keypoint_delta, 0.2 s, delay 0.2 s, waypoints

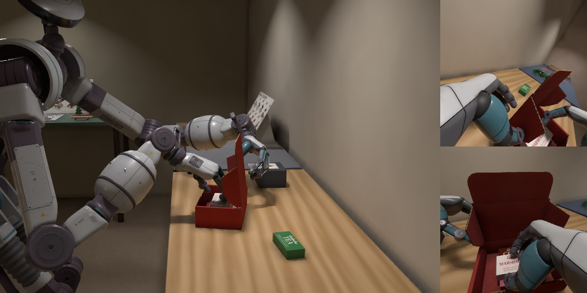R -15 480 1375, 29 85 44, 85 -2 -53, 44, tips 21 25 153, 30 90 154, 6 90 155. L 88 436 1454, -44 57 -69, -84 0 54, 47, tips 21 -23 154, 30 -90 154, 6 -90 154. Base. Camera 566, 0 23 97, 100 0 0

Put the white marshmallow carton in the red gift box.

R501502498492499504500501500t500502499i500500500m499507503 L504495503t502500500i500500500m500501500 B500500500
